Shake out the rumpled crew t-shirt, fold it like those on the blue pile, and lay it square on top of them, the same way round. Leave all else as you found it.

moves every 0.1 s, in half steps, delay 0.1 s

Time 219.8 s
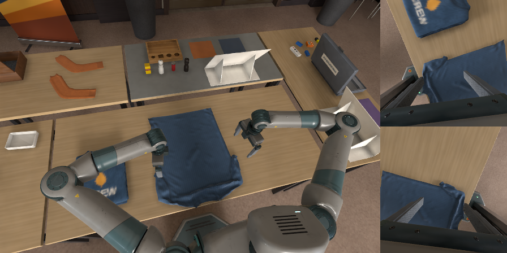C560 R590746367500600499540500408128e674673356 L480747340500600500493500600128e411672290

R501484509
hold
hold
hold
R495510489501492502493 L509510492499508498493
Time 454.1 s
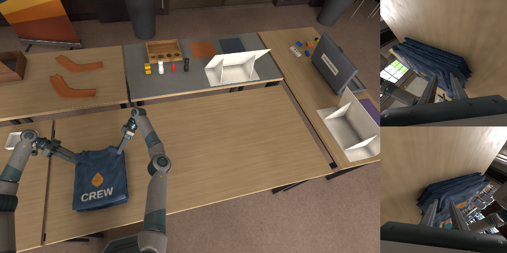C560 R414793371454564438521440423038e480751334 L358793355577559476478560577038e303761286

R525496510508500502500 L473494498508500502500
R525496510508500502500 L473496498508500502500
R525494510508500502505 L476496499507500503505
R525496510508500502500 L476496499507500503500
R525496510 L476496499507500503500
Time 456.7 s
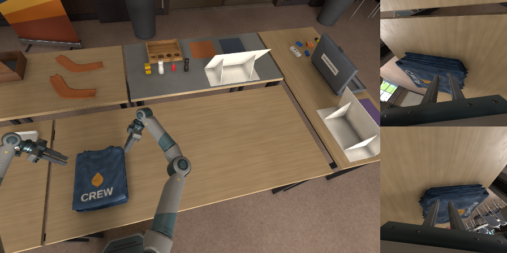C560 R426784370456579458523464409029e506748331 L348784349564576488475536590029e288755276

R496472419523494488497 L533470436513512532497
R498480416522494486500 L537478429512512530500e484470489
R499486413522496486500 L539486423511508529497
R501494409521496484500 L541492419509506525500
R501500409521496484495 L542498417508504523500
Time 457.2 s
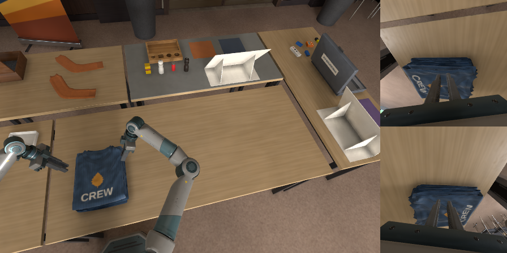C560 R425779354465589470523477405022e516744328 L354779337545589491476522595019e284749273

R500502407518496484500 L542502417508504523500
R500504407518496484500 L542504417510504522495
R499504406518496484500 L542506417510504522500
R502504406518496484495 L539508416510504522500
R502508406518498484500e485480507 L537510417510504522500
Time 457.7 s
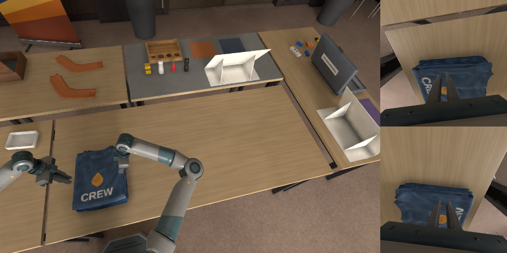C560 R425779336476595483523489403017e520741327 L363779320530595497475511596014e282746272

R504514410517498486500e487478506 L535512418508502521500
R504524410514498489500e483492506 L533520422506502517500
R506534413511498491500e487506506 L530530424506502513503
R507536425507498493500 L525534434504500510500
R505530445505500497500 L519530448502500506495
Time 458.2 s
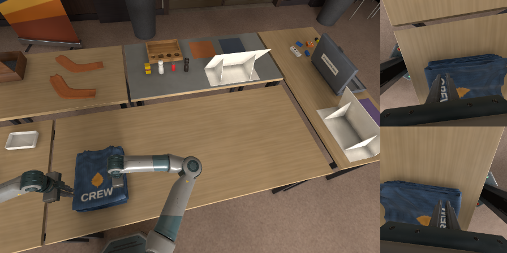C560 R425783318485599494524498403012e517738328 L370783305516599502476502597017e284744274

R503518465 L512520466
hold
hold
hold
R501500497
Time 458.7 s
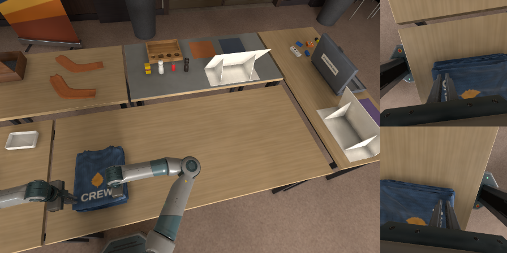C560 R426787311486599496523500403012e516740328 L372787298513599503476500597012e285746275

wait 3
R501500497 L502500499
R500506500 L502506499
R500510500 L502510499
R500514500 L502514499
R499514498 L501514497
R499514498 L501516497
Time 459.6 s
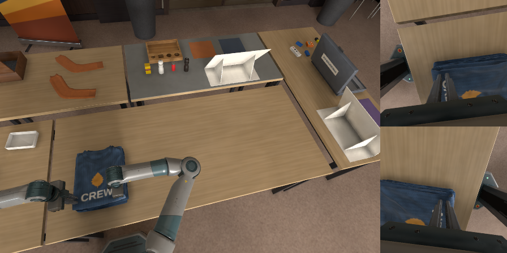C560 R426789311486599496524499403012e516741328 L372789298514599503476500597012e285747275

R499512498 L501516497
R501512497 L499516498
R502514499 L499516498
R503514498 L499514498
R502514499 L499514498
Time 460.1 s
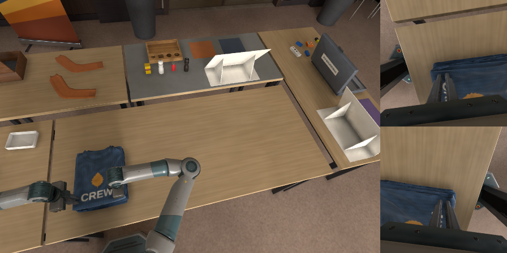C560 R426792311486599496524500403012e517743328 L372792298514599503476500597012e285750274

R502514499 L499514498
R501514497 L499514498
R501514497 L502514499
R501514497 L502514499
R499514498 L501514497
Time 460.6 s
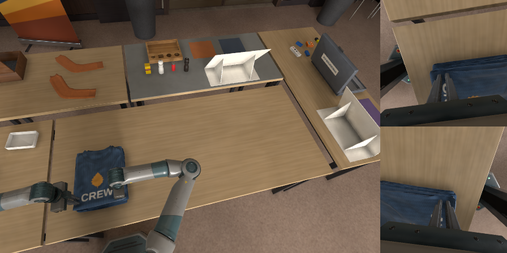C560 R426795311486599496524500403012e517745328 L372795298513599503476500597012e285752273

R500514500 L501514497
R500514500 L501516497
R501498497 L501498497
hold
R500496500 L500496500
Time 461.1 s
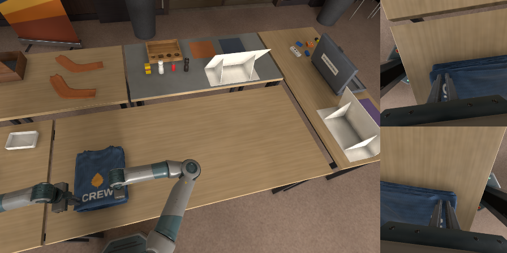C560 R426797311486599496523500403012e517747327 L372797298513599503476500597012e285753273

hold
hold
hold
hold
R499486498 L501486497
R501472497502500499500 L500472496503500501500
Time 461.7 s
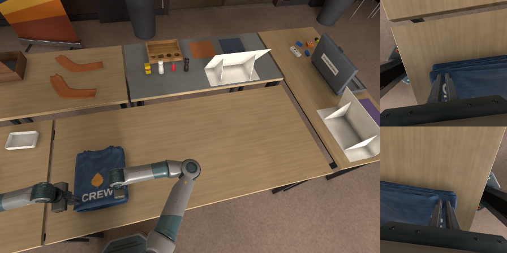C560 R426796312486599496524499403012e517747327 L372796298513599503476500597012e285753273

R501448497 L498450497
R503432498502498499513 L496432498503500501513
R511420502499498503500 L489422498502500496500
R521420508499498506520 L481420496503500493527
R532424513498500511500 L470424493504502488500
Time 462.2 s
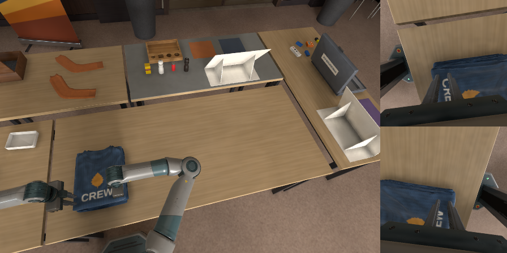C560 R427785312486599497524500403039e517741328 L371786298514599505476499597039e284747274

R537428514495500515518 L463426490505502485519
R541430516496500517500 L459430491504500483500
R544432517495500518518 L456432490504500483518
R544432517496500517500 L455434493504500483500
R544434517496500517510 L456436495504500483509
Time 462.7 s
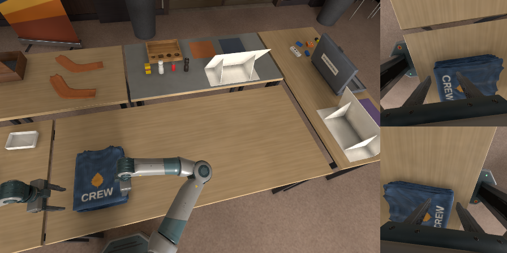C560 R435771315476597494524500403080e529735323 L363771297524597508476498597081e276741265

R539442516497500514500 L463444498502500485500
R532454513496500512500 L469456496501500487500
R520470506 L482472497
R511484502e517494489
L496494498502500499500
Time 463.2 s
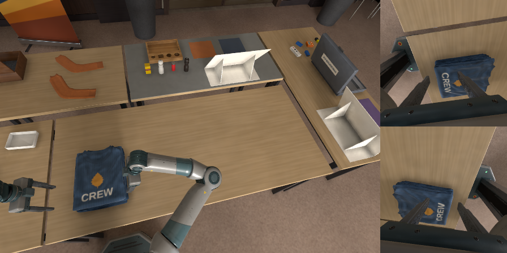C560 R441762318468594492524500403090e539734316 L357762297533594509476499597090e269739255

hold
hold
L501498497
hold
hold
